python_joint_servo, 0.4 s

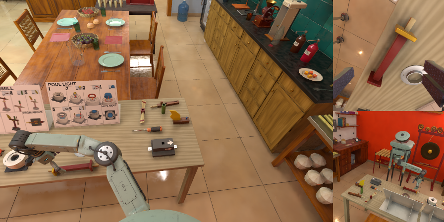R joints -19 108 -101 62 -77 104 -40, 662 425 109, 7 -27 -96, 88 47 -7, 120. Torso joints 618. Base. Camera 138 17 1020, 67 -15 -73, -16 -99 7
arm.servo_j([-0.329, 1.878, -1.762, 1.077, -1.336, 1.808, -0.707])
arm.gripper.move(0.120)
torso.move(0.618)
base.move(0.000, 0.000, 0.000)

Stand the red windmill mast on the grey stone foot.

arm.servo_j([-0.330, 1.877, -1.763, 1.076, -1.336, 1.809, -0.707])
base.move(0.001, 0.007, -0.009)
